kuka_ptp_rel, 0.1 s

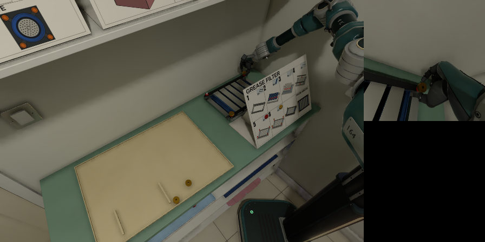R joints 80 105 -132 75 -136 18 -90, 185 -753 912, 0 -1 -100, 35 -94 1, 17, tips 12 24 124, 19 68 125, 7 44 69, -10 41 62, -22 41 56. Torso joints 845. Base. Camera 479 275 1649, 8 -65 -76, -100 -5 -7

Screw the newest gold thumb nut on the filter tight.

GRIP(8.3)
SET_thumb({thumb_x -2.4, thumb_y 2.9, thumb_z 0.0})
SET_index({index_x 3.0, index_y -3.0, index_z 0.1})
